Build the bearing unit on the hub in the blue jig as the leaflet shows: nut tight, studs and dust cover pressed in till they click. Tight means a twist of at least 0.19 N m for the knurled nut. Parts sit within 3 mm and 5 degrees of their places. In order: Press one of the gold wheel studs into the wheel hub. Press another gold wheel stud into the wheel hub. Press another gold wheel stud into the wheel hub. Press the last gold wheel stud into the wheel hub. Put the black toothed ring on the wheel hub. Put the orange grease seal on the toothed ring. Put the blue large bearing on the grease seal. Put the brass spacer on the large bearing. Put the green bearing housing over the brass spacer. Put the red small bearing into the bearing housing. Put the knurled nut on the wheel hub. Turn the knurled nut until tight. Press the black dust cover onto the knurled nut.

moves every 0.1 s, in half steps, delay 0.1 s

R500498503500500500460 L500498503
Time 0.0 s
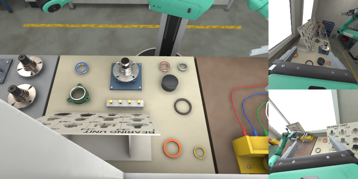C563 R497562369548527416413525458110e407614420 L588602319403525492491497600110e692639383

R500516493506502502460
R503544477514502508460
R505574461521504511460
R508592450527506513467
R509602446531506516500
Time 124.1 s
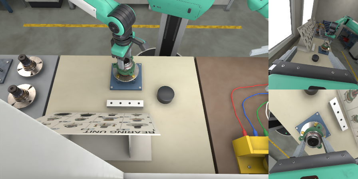C563 R489647359501600500461500408059e414576414 L588602319403525492491497600110e692638383

R499498502497386500500
R498498503497386500500e500514497
R499498504500386500500
R500498503500386500500
R499500502498386499500e501514496
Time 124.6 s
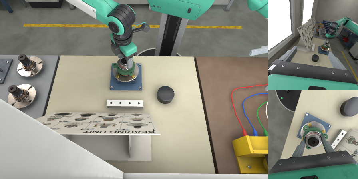C563 R489646359500600500566500425059e413579413 L588602319403525492491497600110e692638383

R499500502498386499500
R498498503498386499500
R499498504497386500500e500514497
R499498502497386500500
R500498503500394500500
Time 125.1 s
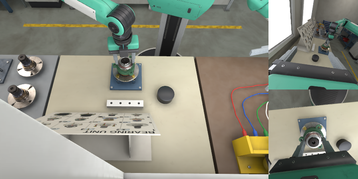C563 R489647359501600500600499509059e412583413 L588602319403525492491497600110e692638383

R499500502500432500500
R499500502500474500500
hold
hold
R499498504500510500479
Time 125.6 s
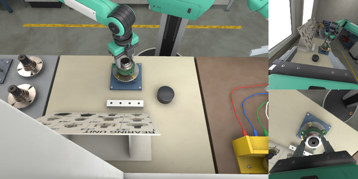C563 R489647359501600500577499564059e412585413 L588602319403525492491497600110e692638383

R499498504500524500500e503490500
R498498503500558500500
R499498502500592500500
R499498502500610500500e503488500
R499498502502614501500
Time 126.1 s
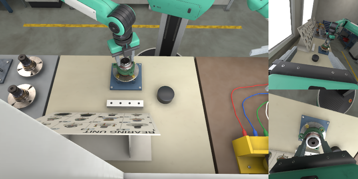C563 R489647360501600500595499530049e412583413 L588602319403525492491497600110e692638383

R499498502502612501500
R497498500502614501500e503488500
R496498502502612501500
R496498502502612501500e506484499
R496498502502612501500
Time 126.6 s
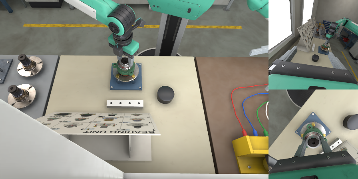C563 R489647359501600500576499435049e413580413 L588602319403524492491497600110e692638383

R496498502500614503500
R496498502502612501500e506482499
R496498502503612502500
R496498502503612502500
R496498502502612501500e506484499
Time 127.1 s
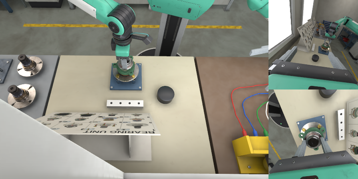C563 R489647359501600499485500401049e414576413 L588602319403525492491497600110e692638383

R498498503503612500500
R498498503503612500500e508480499
R498498503503612500500
R498498503503612500500
R498498503503614500500e507480500
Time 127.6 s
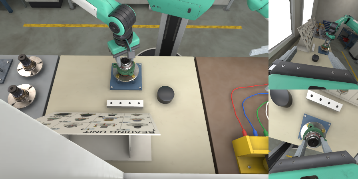C563 R489647359500600500413500451049e415571414 L588602319403525492491497600110e692638383

R498498503501612498500
R498498503500612500500
R498498503500608500500e507482500
R498498503500594500500
R498498503502574501500
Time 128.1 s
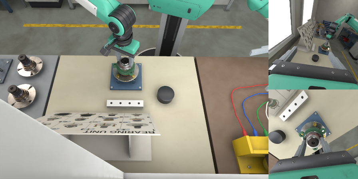C563 R489647359501600500412501548049e417567414 L588602319403525492491497600110e692638383

R498498503500550500500
R498498503500492500500
R498498503500476500500
hold
hold
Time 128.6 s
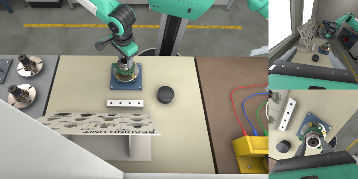C563 R489647359501600500433500575049e417566414 L588602319403525492491497600110e692638383

hold
R499498502500518500500
R499498502500536500500
R500498503500542500500
R499500504500536500500e506488499
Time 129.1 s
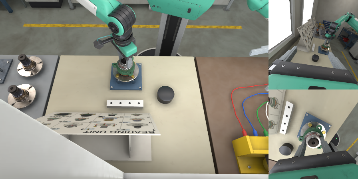C563 R489647359501600500442500581049e417565414 L588602319403525492491497600110e692638383

R499500504498524499500
hold
R498498503500504500500
hold
hold
R498498503500502500514
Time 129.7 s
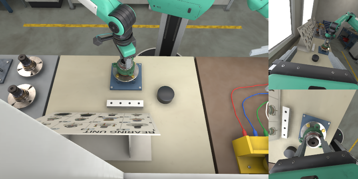C563 R489647359501600499456501590049e418563414 L588602319403525492491497600110e692638383

R498498503500502500510
hold
hold
hold
hold
R501476498496490502536
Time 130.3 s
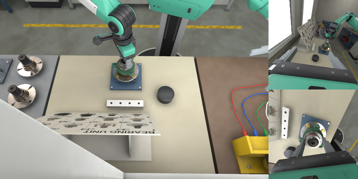C563 R489647359500600499457501590059e418563414 L588602319403525492491497600110e692638383

R506456495489478504500
R529448482481462508500
R552456469474450511500
R568476457470444513500
R575498454470442513500e552488452
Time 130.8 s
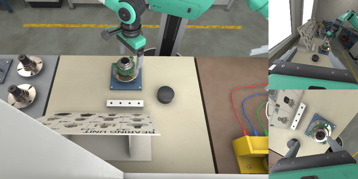C563 R495638355497599487436508576095e422559413 L588602319403525492491497600110e692638383

R577514456470442513500e553496447
R575522454470442513500e550506448
R576528457470442513500e547514448
R574534459471442511500e545520451
R573538460470442510500e542526454
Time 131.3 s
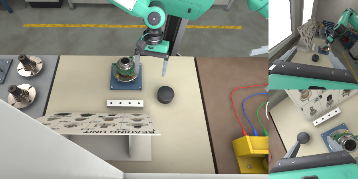C563 R515641343499592461405512530095e435558400 L588602319403525492491497600110e692638383

R569542462470444510500e540532455
R562542469473448509500
R549538475478456509500
R532534484482466507500
R519526492486476505500
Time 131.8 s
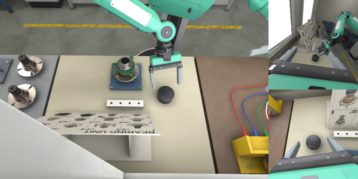C563 R532652333514581443402503482095e445565389 L588602319403525492491497600110e692638383

R508514499492488501500
R502504501
R498500503
hold
hold
hold
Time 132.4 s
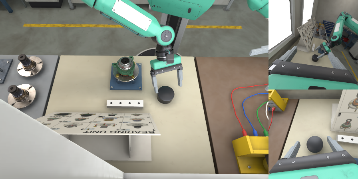C563 R534655331518578440404500471095e445569387 L588602319403525492491497600110e692638383

hold
R496498502
Re504494501
hold
R500498503
hold
R500512503
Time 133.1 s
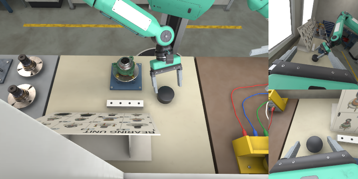C563 R534655331518578440404500471095e445568387 L588602319403525492491497600110e692638383

R502538501
R502558501e507544480
R499558502
R498548503
R498532503500500500500
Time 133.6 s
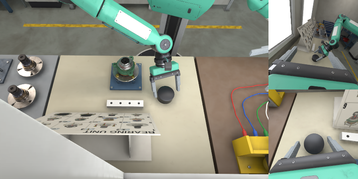C563 R535667331518578440404500471095e446576384 L588602318403525492491497600110e692638383

R499518502
R499506502
hold
hold
R500498503500500500468
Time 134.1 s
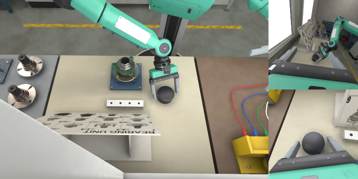C563 R535670331518578440404500471095e446581383 L588602319403525492491497600110e692638383

hold
hold
R499500502
hold
hold
R492470504500498500500e496472509
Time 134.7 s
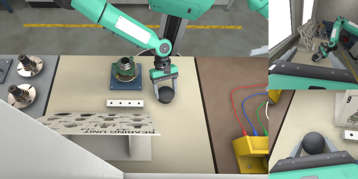C563 R535670331518578440404500471074e446581383 L588602319403525492491497600110e692638383

R484440508500496500500e485444523
R466418514500496500500e466430542
R449416521500494500500e452434556
R432418526500494500500e437432573
R424426530500492500500e435438581
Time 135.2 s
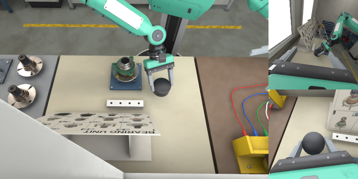C563 R528656333520578441405500468074e439568391 L588602319403524492491497600110e692638383

R420432532500492500500e433446590
R414440533500494500500e434454596
R410444535500494500500e437462603
R410450535501494498500e430488605
R408456535500494500500e423516607
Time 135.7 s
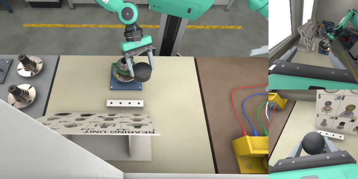C563 R505638342524578442408500461074e422555416 L588602319403524492491497600110e692638383

R405462535500492500500e422538609
R402468536500492500500e429550609
R403478534500494500500
R414492533500494500500
R427506530e463562575
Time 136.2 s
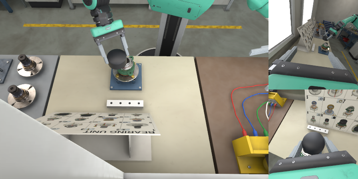C563 R480630351528578444410500455074e403564445 L588602319403525492491497600110e692638383

R450520520502496501500e474556543
R473526509
R490518503
hold
hold
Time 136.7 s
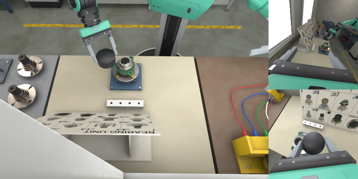C563 R471635354529578445412500453074e397574456 L588602319403525492491497600110e692638383

hold
hold
hold
R500498503
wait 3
R524500508
R549500512
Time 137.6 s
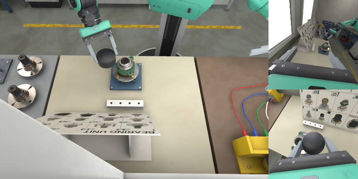C563 R471634355529578445412500453074e397574456 L588602319403525492491497600110e692638383

R569502515
R575506517e520476445
R563516516e519484446
R544526511e510496457
R522530507e505508471
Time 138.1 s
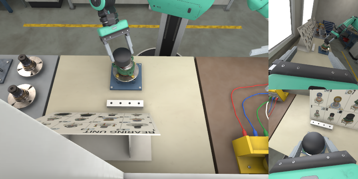C563 R488637358529578445411500453074e401570445 L588602319403525492491497600110e692638383

R508528506
R499520504
R498516503
R499516502
R499520502
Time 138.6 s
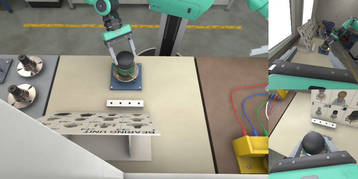C563 R489643358529578444412500453074e401572441 L588602319403525492491497600110e692638383

R500518500
R500512503
R499512504
R500516503
hold
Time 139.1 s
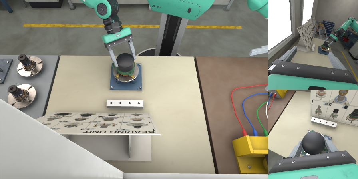C563 R489646358529578444412499453074e401575440 L588602319403525492491497600110e692638383

hold
R499508504
R499502504
R499500504
hold
hold
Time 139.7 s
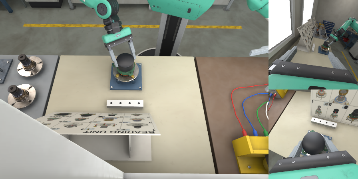C563 R489646358529578444412500453074e401575440 L588602318403525492491497600110e692639383

hold
R499500504503500500518
Re504490495
hold
hold
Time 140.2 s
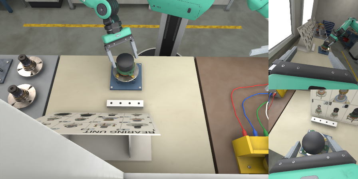C563 R489646358529578445412500453092e401574440 L588602319403525492491497600110e692638383

R500496503
R499472502
R496446502
R484426505e498468542
R466420509e494474561
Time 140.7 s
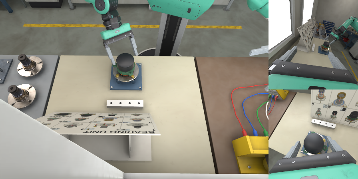C563 R489639358529578445412500453092e401571442 L588602319403525492491497600110e692638383

R443428515e485494579
R427442517e477520586
R427460517e479528577
R433470515e484530563
R451478511e489520547
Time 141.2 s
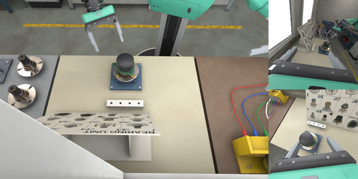C563 R473624362530578445412501453092e398572461 L588602319403525492491497600110e692638383

R467484507499500502500
R484490505
R494496505500500500500
hold
hold
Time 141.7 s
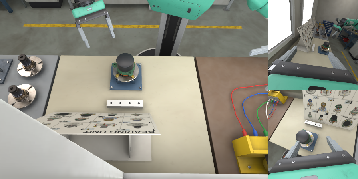C563 R467621363530578445412500453092e396575469 L588602319403525492491497600110e692638383

hold
hold
hold
hold
hold
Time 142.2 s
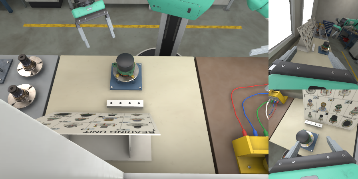C563 R467621363530578445412500453092e396575469 L588602319403525492491497600110e692638383

hold
hold
hold
hold
hold
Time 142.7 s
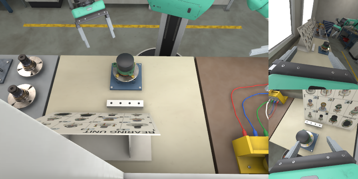C563 R467621363530578445412500453092e396575469 L588602319403525492491497600110e692638383

done
